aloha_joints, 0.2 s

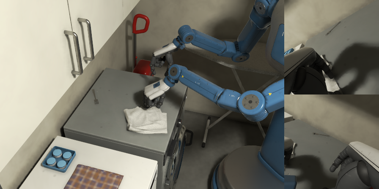R joints -16 24 28 129 22 -82 37, 522 -534 976, 17 18 -97, 76 -65 1, 30, tips 21 30 177, 22 102 178, 9 62 106, -14 57 94, -30 55 85. L joints 53 -16 -85 63 19 -66 62, 645 -396 872, 0 0 -100, -91 42 0, 23, tips 21 -36 177, 21 -98 178, 9 -62 106, -14 -57 94, -30 -56 84. Torso joints 534. Camera 1300 740 2044, -35 -68 -64, -89 46 0
[0.921, -0.272, -1.489, 1.102, 0.331, -1.152, 1.077, 0.17, 0.021, -0.036, 0.177, 0.021, -0.098, 0.178, 0.009, -0.062, 0.106, -0.014, -0.057, 0.094, -0.030, -0.056, 0.084, -0.277, 0.410, 0.483, 2.251, 0.377, -1.424, 0.653, 0.22, 0.021, 0.030, 0.177, 0.022, 0.102, 0.178, 0.009, 0.062, 0.106, -0.014, 0.057, 0.094, -0.030, 0.055, 0.085, 0.534]

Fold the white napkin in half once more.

[0.918, -0.273, -1.492, 1.097, 0.329, -1.149, 1.079, 0.12, 0.021, -0.041, 0.177, 0.021, -0.092, 0.178, 0.008, -0.062, 0.106, -0.014, -0.057, 0.094, -0.030, -0.056, 0.084, -0.277, 0.411, 0.483, 2.251, 0.377, -1.424, 0.653, 0.22, 0.021, 0.030, 0.177, 0.021, 0.102, 0.178, 0.009, 0.062, 0.105, -0.015, 0.057, 0.094, -0.030, 0.055, 0.085, 0.534]
